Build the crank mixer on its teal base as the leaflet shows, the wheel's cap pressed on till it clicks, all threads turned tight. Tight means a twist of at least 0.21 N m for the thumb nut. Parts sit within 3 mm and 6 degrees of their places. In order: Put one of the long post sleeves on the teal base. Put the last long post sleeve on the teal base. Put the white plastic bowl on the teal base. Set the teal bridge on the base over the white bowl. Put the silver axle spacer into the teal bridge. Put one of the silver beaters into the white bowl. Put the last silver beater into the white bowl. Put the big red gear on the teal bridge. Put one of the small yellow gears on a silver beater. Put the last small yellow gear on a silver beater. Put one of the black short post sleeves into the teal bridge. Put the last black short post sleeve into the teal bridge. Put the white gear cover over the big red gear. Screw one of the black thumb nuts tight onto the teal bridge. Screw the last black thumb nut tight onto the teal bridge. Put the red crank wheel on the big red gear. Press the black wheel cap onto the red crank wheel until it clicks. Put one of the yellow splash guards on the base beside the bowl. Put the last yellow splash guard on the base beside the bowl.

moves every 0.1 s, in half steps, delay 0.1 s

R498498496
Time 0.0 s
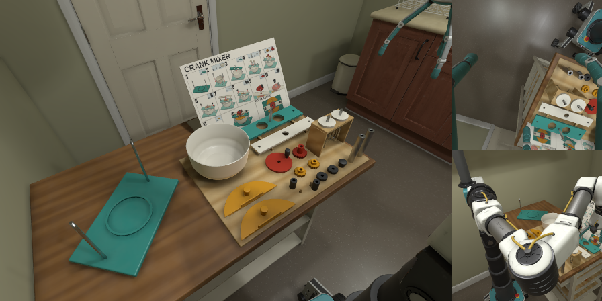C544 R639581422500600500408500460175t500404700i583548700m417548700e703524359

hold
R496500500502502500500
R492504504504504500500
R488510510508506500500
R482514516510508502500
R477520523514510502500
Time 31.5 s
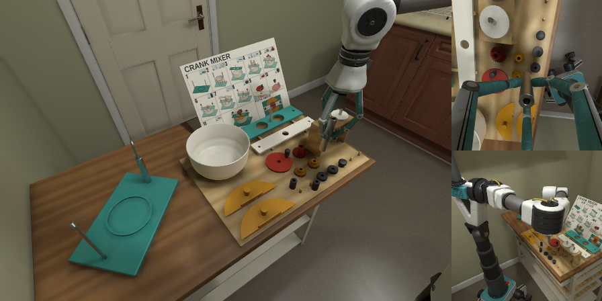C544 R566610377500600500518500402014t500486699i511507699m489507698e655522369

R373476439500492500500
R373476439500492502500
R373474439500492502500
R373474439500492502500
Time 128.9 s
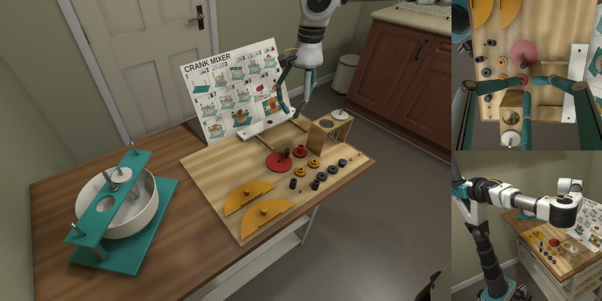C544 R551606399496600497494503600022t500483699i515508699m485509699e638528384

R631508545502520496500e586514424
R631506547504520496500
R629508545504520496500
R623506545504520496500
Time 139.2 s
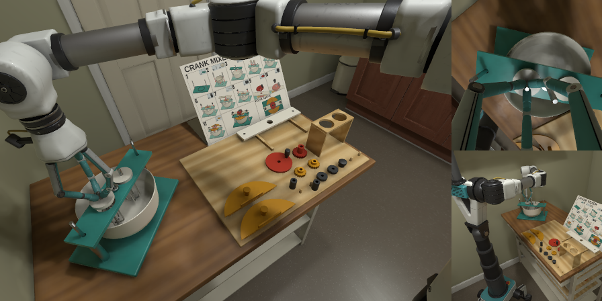C544 R424612334500600500549500587004t500493699i507504699m492505699e508534363

R502512498t500509497i488493495m514492494
R502510496t500504499i495497498m506497498
R502506496t500499500i501500500m499500500
Rt500499500i501501500m499500500
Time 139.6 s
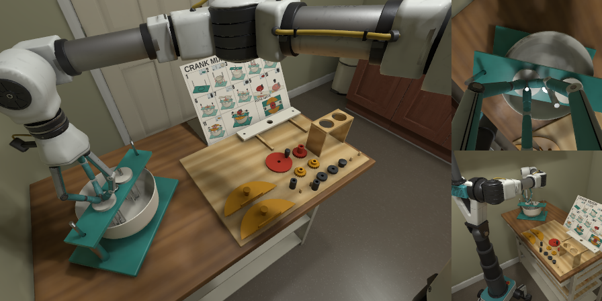C544 R424614334500600500549500587004t500492699i507504699m492505699e508535363

Rt500498500i501501500m499501500
Rt500498500i502501500m498501500
Rt500495500i504502500m496502500
R500498498t500494500i505503500m495503500
Rt500495500m496502500
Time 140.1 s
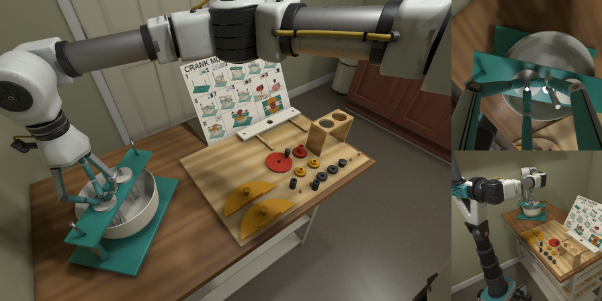C544 R424615334500600500549500587012t500489699i510506699m489507699e508536363

Rt500497500
R502488496i501501500
R502462496
R504430500
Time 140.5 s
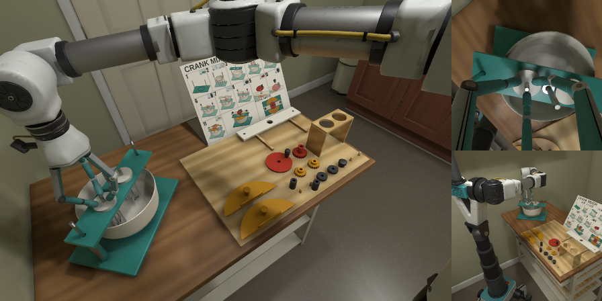C544 R424614334500600500549500587021t500483699i514509699m485509699e508535363

R510398504
R524388515500504500500t500495500i505502500m496502500
R547404537500510500500t500493500i506503500m494503500
R573438560500516500500
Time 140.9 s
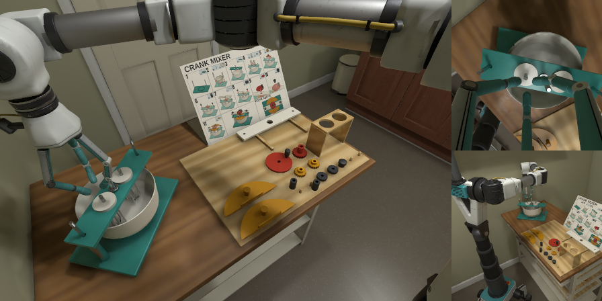C544 R426599335499600500550500586026t500480699i517510699m483510699e511527368

R594476580500520498500
R606500587500522498500
R614514585500524498500
R618518579500524498500
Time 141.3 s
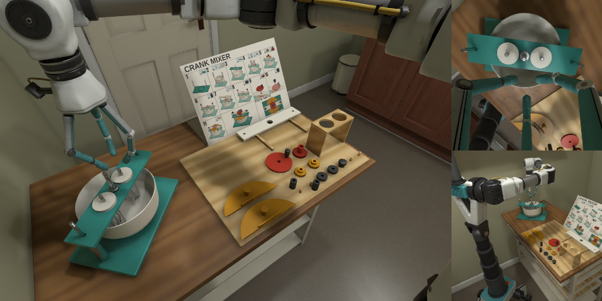C544 R441595348499600500560500580035t500476699i521512699m479512699e527526382

R624518571500524498500
R626518565500524498500
R629518559500524498500
R631516557500524498500
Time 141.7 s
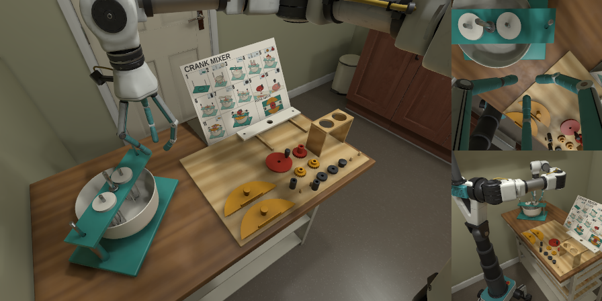C544 R459598359499600500569500572035t500476699i521512699m479512699e542528392

R633516553500522498500
R635516553500522498500
R635516553500522498500
R635516553500524498500
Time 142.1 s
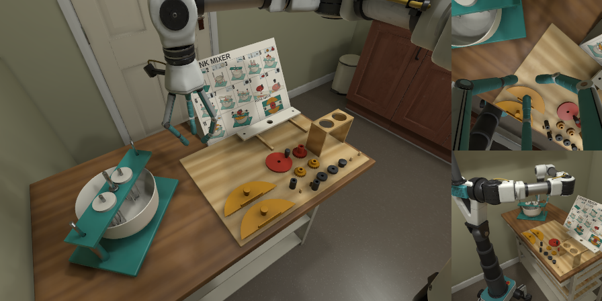C544 R481601369499600500578500562035t500476699i521512699m479512699e565529399

R635518551500524498500
R633516551500524500500
R633516553500524500500
R633516553500524498500
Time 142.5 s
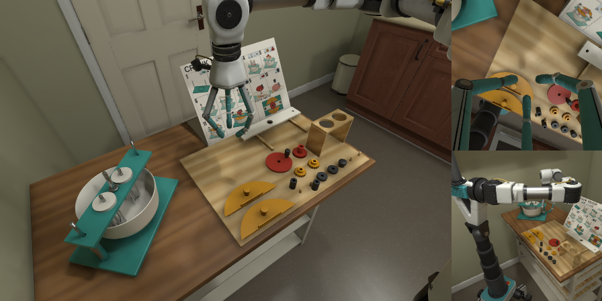C544 R506604379499600500587500550035t500476699i521512699m479512699e596529400

R633516553500524498500
R635516551500522498500
R633516551500522500500
R635516553500524500500
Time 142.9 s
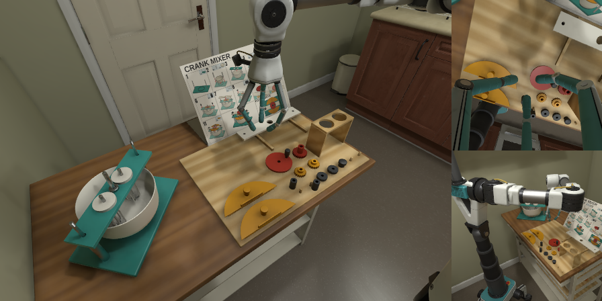C544 R526607387500600500592500539035t500476699i521512699m479512699e614527396

R633516553500524500500e631476437
R629520551500524498500e618478433
R617534545500520498500e595484440
R595548536500516498500e571488452
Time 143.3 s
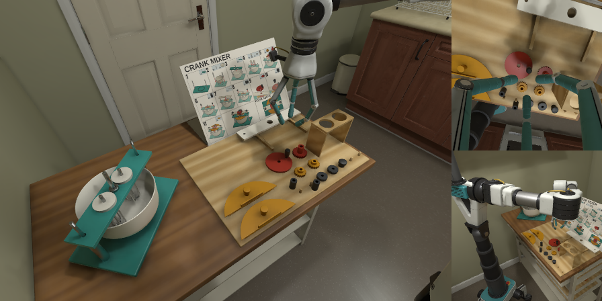C544 R551611397499600500597500524035t500476699i521512699m479512699e639522383

R563560523500510500500
R532556511
R512538502
hold
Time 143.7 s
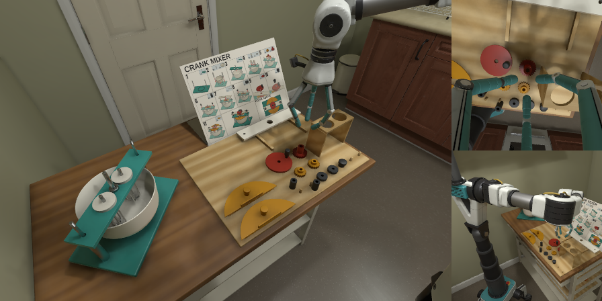C544 R561619401500600500598500519035t500476699i521512699m479512699e644521380

hold
hold
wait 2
R498498498
R496498498
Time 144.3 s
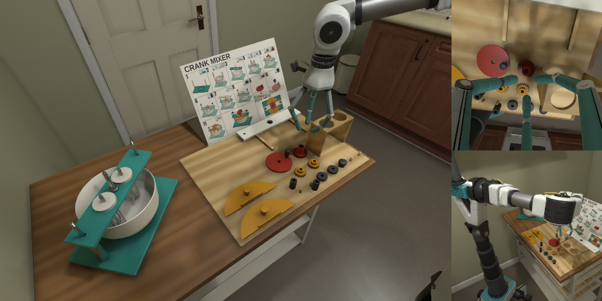C544 R561622401500600500598500519035t500476699i521512699m479512699e644521380

hold
hold
hold
R500522496
